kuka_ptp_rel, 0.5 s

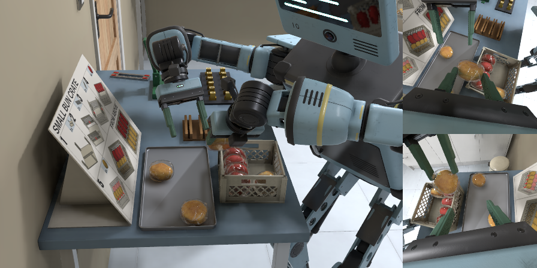R joints 133 61 -79 111 -64 67 -18, 510 -183 153, 19 64 -75, 94 -35 -6, 75. L joints 150 17 -103 82 -33 63 115, 501 -68 171, -21 -61 -76, -89 45 -12, 55. Torso joints 301. Base. Camera 1172 625 756, -57 -65 -51, -76 65 1

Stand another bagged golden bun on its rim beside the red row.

R: PTP_REL {A1 6.28, A2 -6.48, A3 -8.71, A4 -8.51, A5 -10.68, A6 16.82, A7 27.21}
L: PTP_REL {A1 -3.53, A2 -1.95, A3 8.63, A4 0.43, A5 -9.43, A6 15.52, A7 -40.52}
L: GRIP(51.9)
SET_torso({t1 3.9})
